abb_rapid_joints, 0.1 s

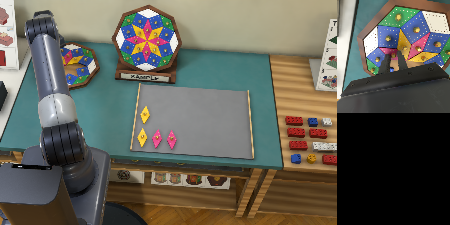R joints -19 78 38 0 65 -26, 659 211 33, -1 -1 -100, 71 -70 0, 22. Torso joints 530. Base. Camera -560 -291 1296, 61 0 -79, 5 -100 4
MoveAbsJ [-19.4,77.7,38.5,-0.3,64.7,-25.9], vmax, fine, tool0;
g_MoveTo 22.0;
Set_torso [530.0];
Set_base [0.0,0.0,0.0];

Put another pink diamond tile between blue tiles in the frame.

MoveAbsJ [-19.5,77.3,38.7,-0.2,64.8,-25.8], vmax, fine, tool0;
